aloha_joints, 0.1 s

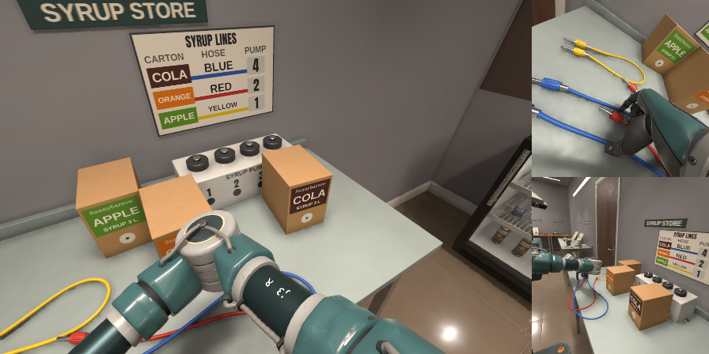R joints 76 -8 -99 106 -139 106 -55, 372 208 879, 2 9 -100, 98 -20 0, 47, tips 15 2 125, 15 85 125, 6 44 74, -10 40 66, -21 39 60. Torso joints 680. Base. Head -30 36. Camera 127 -44 1417, 70 -40 -59, -50 -87 0
[1.319, -0.140, -1.736, 1.852, -2.423, 1.842, -0.956, 0.49, 0.015, 0.002, 0.125, 0.015, 0.085, 0.125, 0.006, 0.044, 0.074, -0.010, 0.040, 0.066, -0.021, 0.039, 0.060, 0.680, 0.000, 0.000, 0.000, -0.522, 0.628]

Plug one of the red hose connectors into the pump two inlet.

[1.321, -0.110, -1.730, 1.819, -2.429, 1.800, -1.000, 0.52, 0.015, 0.003, 0.125, 0.015, 0.091, 0.126, 0.006, 0.043, 0.074, -0.010, 0.040, 0.066, -0.021, 0.039, 0.060, 0.679, 0.000, 0.000, 0.000, -0.522, 0.628]
